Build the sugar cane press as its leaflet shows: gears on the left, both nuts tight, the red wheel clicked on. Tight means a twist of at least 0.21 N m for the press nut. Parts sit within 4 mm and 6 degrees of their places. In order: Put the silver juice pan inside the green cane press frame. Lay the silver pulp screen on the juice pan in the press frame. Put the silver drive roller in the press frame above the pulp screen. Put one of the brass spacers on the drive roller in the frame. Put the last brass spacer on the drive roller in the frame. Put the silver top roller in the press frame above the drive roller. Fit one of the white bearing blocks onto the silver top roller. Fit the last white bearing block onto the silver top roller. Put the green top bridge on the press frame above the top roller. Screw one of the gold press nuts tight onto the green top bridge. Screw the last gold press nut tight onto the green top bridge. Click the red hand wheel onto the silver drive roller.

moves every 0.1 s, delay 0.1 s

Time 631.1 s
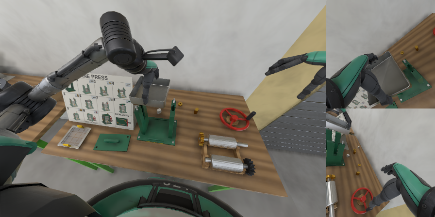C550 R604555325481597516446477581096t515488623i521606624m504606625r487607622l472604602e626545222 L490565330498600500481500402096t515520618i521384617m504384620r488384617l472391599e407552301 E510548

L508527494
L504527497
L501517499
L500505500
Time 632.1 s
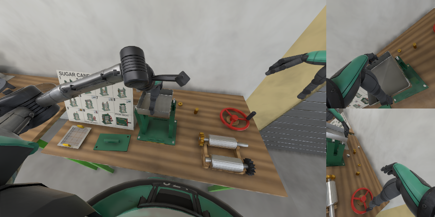C550 R604554325481597516446477581096t515488623i521606624m504606625r487607622l472604602e627546222 L493576328498600500483500401096t515520618i521384617m504384620r487384617l472391599e408555300 E510548

L498501503
L499501502
L499503501
L500505500
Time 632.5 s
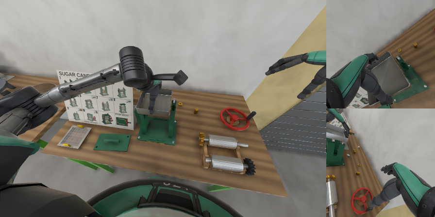C550 R604554325481597516446477581096t515488623i521606624m504606625r487607622l472604602e627546222 L493577330499600500484499401096t515520618i521384617m504384620r487384617l472391599e407555300 E510548

L500505499
L500505499
L500504500
L500505500
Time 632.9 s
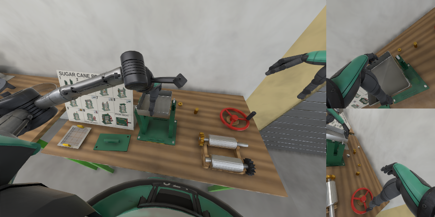C550 R604554325481597516446477581096t515488623i521606624m504606625r487607622l472604602e627546222 L492580330499600499484499401096t515520618i521384617m504384620r487384617l472391599e407556299 E510548

L500505500
L500504499
hold
hold
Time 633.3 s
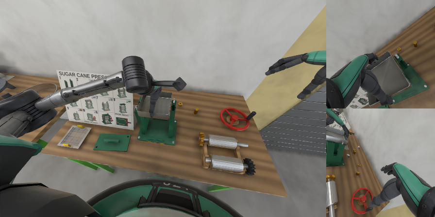C550 R604554325481597516446477581096t515488623i521606624m504606625r487607622l472604602e627546222 L492582330499600500484499401096t515520618i521384617m504384620r487384617l472391599e406557298 E510548

hold
L500512500
L500527500
L500541499
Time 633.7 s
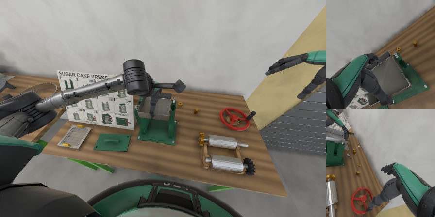C550 R604554325481597516446477581096t515488623i521606624m504606625r487607622l472604602e627546222 L493586330499600499484499401096t515520618i521384617m504384620r487384617l472391599e406557298 E510548

L500547500
L500550500
L500550500e496513488
L500550499e498512490
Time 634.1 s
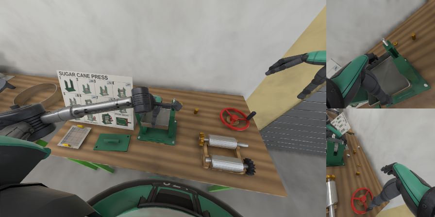C550 R604554325481597516446477581096t515488623i521606624m504606625r487607622l472604602e627546222 L492605330499600500484499401096t515520618i521384617m504384620r487384617l472391599e405563293 E510548

L500549499e500512491
L500544499500499499500t500476506i499513505m501508502e501513492
L500534500e502510493
L500519500
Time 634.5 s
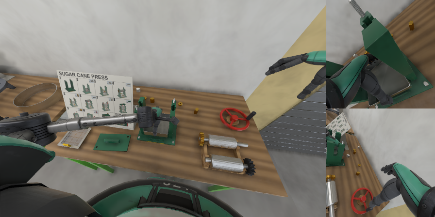C550 R604554325481597516446477581096t515488623i521606624m504606625r487607622l472604602e627545222 L492624330499600499485499401096t515520618i521384617m504384620r487384617l472391599e405568289 E510548

hold
hold
hold
Lt498475506
L500499500
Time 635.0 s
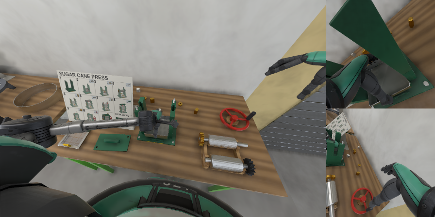C550 R604555325481597516446477581096t515488623i521606624m504606625r487607622l472604602e627546222 L492628330499600500485500401096t516520618i521384617m504384620r487385617l472391599e405570288 E510548

hold
L500502500
L500504501
L500506500t497475506
L500507500
L500507500
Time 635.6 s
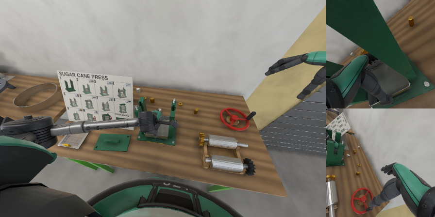C550 R604555325481597516446477581096t515488623i521606624m504606625r487607622l472604602e627546222 L492630330499600500485500401096t516520618i521384617m504384620r487385617l472391599e405571288 E510548

L500506500501500500500
L500503500
hold
hold
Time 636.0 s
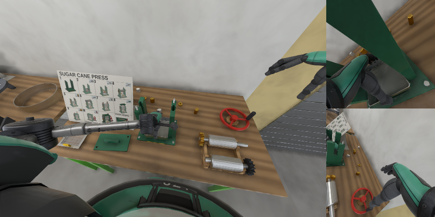C550 R604554325481597516446477581096t515488623i521606624m504606625r487607622l472604602e627546222 L492632330499600501485501401096t515521618i521384617m504384620r487384617l472391599e405572288 E510548

hold
L500499500500500500500
hold
hold
hold
L500499500
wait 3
L500500500t500481506i500509503m500506501r501505502
Lt499495502i500502501m500502500r500502501
L500501500499500501500t500501500i500499500m500499500r500499500l500499500
Li500498499m500498499r500499499l500498499
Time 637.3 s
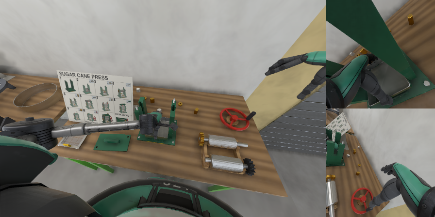C550 R604554325481597516446477581096t515488623i521606624m504606625r487607622l472604602e627546222 L492632330499600501485501401096t515522618i521383617m504384620r487384617l472391599e405572287 E510548

Lt503502499i500498499m500498499r500498498l500497498
Lt504502498i500498498m500498498r500498498l500496497
Lt500506495i500494494m500493494r500494495l500494495
Lt498512488i500491492m500492492r500488490l499488488
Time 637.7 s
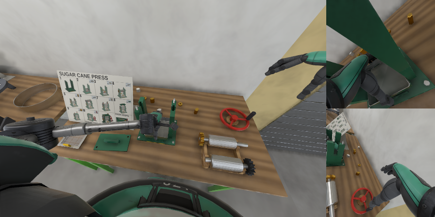C550 R604555325481597516446477581096t515488623i521606624m504606625r487607622l472604602e627546222 L492632330498600500485500401096t518524616i521381615m504381618r487381615l472388597e406572288 E510548

Lt497510490i500491493m500491492l498490490
Lt499506494i500495497m500494495
Ll499496495
hold
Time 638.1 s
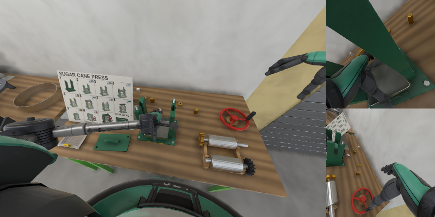C550 R604555325481597516446477581096t515488623i521606624m504606625r487607622l472604602e627546222 L492632330498600500485500401096t515535607i521371608m504371609r487370605l470377586e406572288 E510548

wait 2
L499496500
L499484500
L500470501
L500453501
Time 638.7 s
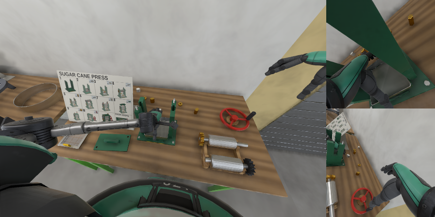C550 R604555325481597516446477581096t515488623i521606624m504606625r487607622l472604602e627546222 L492629330498600500485500401096t515535607i521371608m504371609r487370605l470377586e405571288 E510548

L500443500
L500436500e498480514
L500436500e501479516
L499435500e504479516
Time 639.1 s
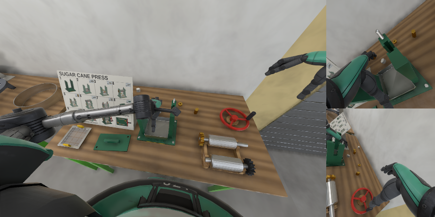C550 R604554325481597516446477581096t515488623i521606624m504606625r487607622l472604602e627546222 L492606330499600501485500401096t515535607i521371608m504371609r487370605l470377586e404565291 E510548

L498435500e506480516
L495435499e505479515
L490437499e501477512
L483442498
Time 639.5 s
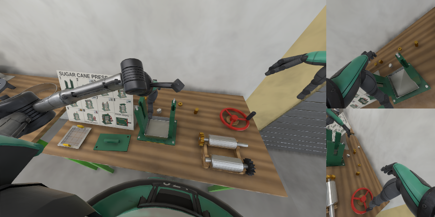C550 R604555325481597516446477581096t515488623i521606624m504606625r487607622l472604602e627546222 L491580330499600500485500401096t515535607i521371608m504371609r487370605l470377586e405557297 E510548

L478449498
L479462498e487477497
L481472498e484476494
L478475498e482478490
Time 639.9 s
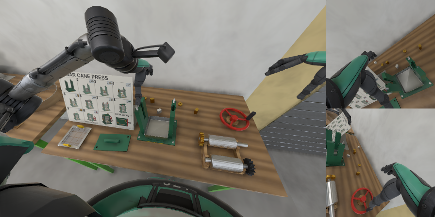C550 R604555325481597516446477581096t515488623i521606624m504606625r487607622l472604602e627546222 L483561329499600500485500401096t515535607i521371608m504371609r487370605l470377586e402548298 E510548

L470473498e476482482
L457473497
L446477495
L441486493
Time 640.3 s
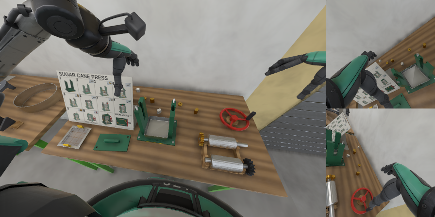C550 R604555325481597516446476581096t515488623i521606624m504606625r487607622l472604602e626546222 L469551328499600500485500401096t515535607i521371608m504371609r487370605l470377586e392540291 E510548

L441493493
L442498494e469453406
L442499494e485454406
L441499495e498465414
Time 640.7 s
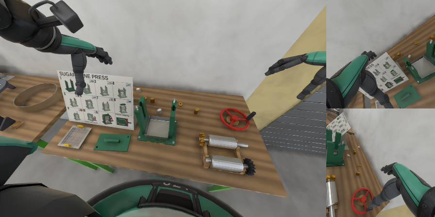C550 R604554325481597516446476581096t515488623i521606624m504606625r487607622l472604602e627546222 L446548326499600500484500401096t515535607i521371608m504371609r487370605l470377586e375525259 E510548

L441499495e506478428
L449500495500500499500e508491448
L460500497e507497467
L467502498
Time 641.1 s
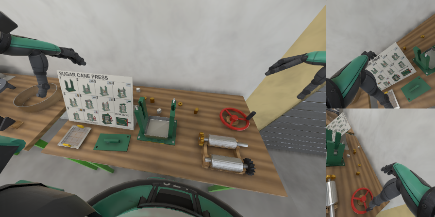C550 R604554325481597516446476581096t515488623i521606624m504606625r487607622l472604602e627546223 L424548324500600501484501401096t515535607i521371608m504371609r487370605l470377586e376515230 E510548

L467505497
L463512496
L461522496
L463536497
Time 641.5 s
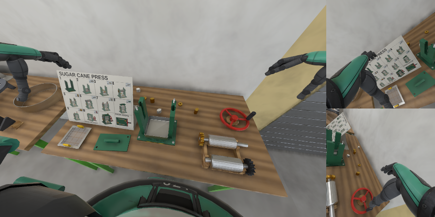C550 R604555325481597516446477581096t515488623i521606624m504606625r487607622l472604602e627546222 L409552322500600500484500401096t515535607i521371608m504371609r487370605l470377586e378515220 E510548

L468547497
L472555497500500500500
L475558498
L476558498e498505503
